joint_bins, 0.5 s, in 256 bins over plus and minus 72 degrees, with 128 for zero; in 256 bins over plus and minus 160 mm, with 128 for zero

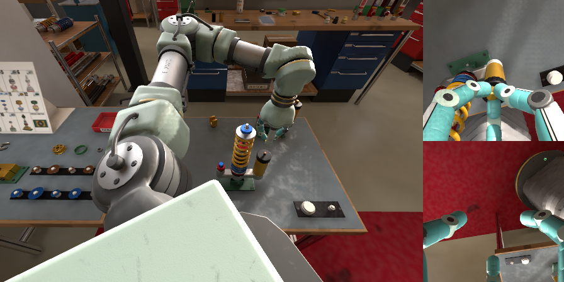R joints 125 72 -89 118 -125 151 60, 335 -373 1131, 0 0 -100, -34 94 0, 73, tips 0 -44 146, 39 22 146, -38 22 146. L joints 110 63 -110 120 -115 101 6, 411 319 951, 0 1 -100, 95 -32 0, 7, tips 0 9 146, 10 -6 146, -13 -7 146. Torso joints 333. Base. Head 61 48. Camera 63 69 1370, 32 59 -74, 88 -48 0

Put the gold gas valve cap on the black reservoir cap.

128 128 128 128 128 128 128 131 128 128 128 128 128 128 128 128 128 127 127 129 132 127 127 133 0 128 128 128 128 127 128 128 128 128 128 128 128 128 128 128
